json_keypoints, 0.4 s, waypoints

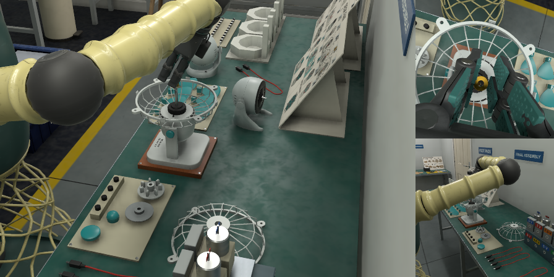R 592 76 240, -45 5 -89, 11 99 0, 19. Base. Camera 858 -1042 844, -13 81 -57, 99 15 -1
{"arm": {"points": [646.5, 69.6, 346.6, 590.0, 56.5, 239.8, 594.4, 94.8, 239.7]}, "base": [0.0, 0.0, 0.000]}

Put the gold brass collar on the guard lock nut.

{"arm": {"points": [648.7, 67.0, 341.7, 593.3, 63.1, 234.9, 595.6, 82.9, 234.8]}}
